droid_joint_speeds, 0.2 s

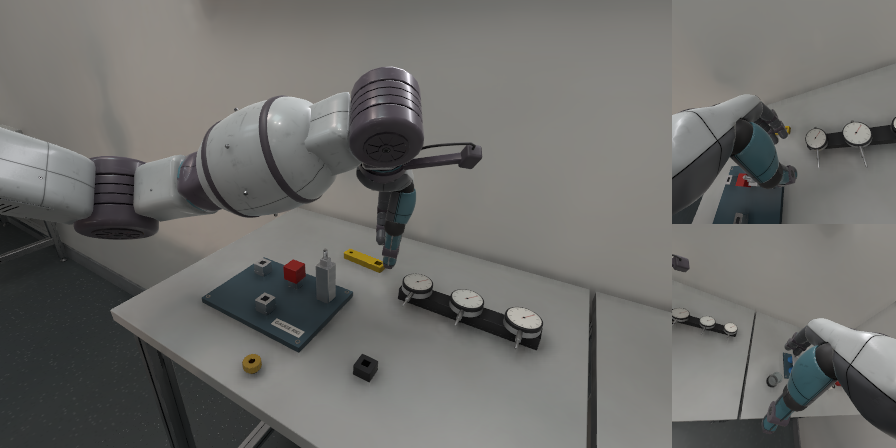R joints 79 62 -51 123 -124 86 -128, 655 -273 297, 0 0 -100, 100 0 0, 119, tips 21 -13 152, 30 130 154, 6 130 155. L joints 68 24 -51 100 17 -115 85, 745 114 137, -2 -1 -100, -71 -71 2, 54, tips 21 -21 153, 30 -96 155, 5 -95 155. Torso joints 520. Camera 364 -251 439, 53 72 -45, 81 -59 0

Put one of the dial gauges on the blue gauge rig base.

[0.00, 0.01, 0.01, 0.01, 0.01, 0.00, 0.00, 0.00, 0.000, 0.000, 0.000, 0.000, 0.000, 0.000, 0.000, 0.000, 0.000, 0.54, -0.35, -0.64, -0.75, 0.32, 0.00, 0.85, 0.50, -0.004, 0.009, 0.000, 0.000, -0.007, 0.000, 0.005, -0.008, 0.000, -0.002]
